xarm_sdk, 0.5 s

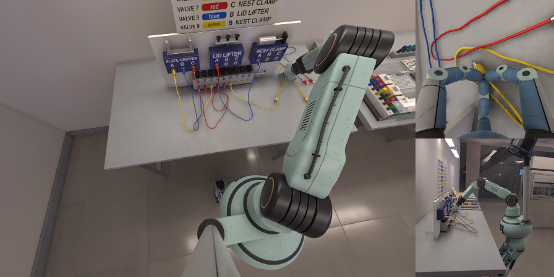R 634 -392 11, 55 -26 -79, -72 33 -61, 6, tips 0 -13 131, 9 4 132, -9 3 132. Base. Head -9 68. Camera 28 201 661, 37 -6 -93, -16 -99 0
arm.set_servo_cartesian([634.4, -392.3, 11.4, -142.5, -0.4, -114.9])
arm.set_gripper_position(35)
arm.move_thumb(0.0, -13.4, 130.6)
arm.move_index(8.7, 4.0, 132.2)
arm.move_middle(-9.3, 3.4, 132.3)
base.move(0.0, 0.0, 0.0)
head.move(-9.2, 68.1)

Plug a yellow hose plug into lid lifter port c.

arm.set_servo_cartesian([617.1, -380.4, 55.5, -143.4, 1.2, -114.4])
arm.set_gripper_position(0)
arm.move_thumb(0.0, -8.4, 129.3)
arm.move_index(-0.5, -0.1, 126.7)
arm.move_middle(0.7, 0.3, 126.8)
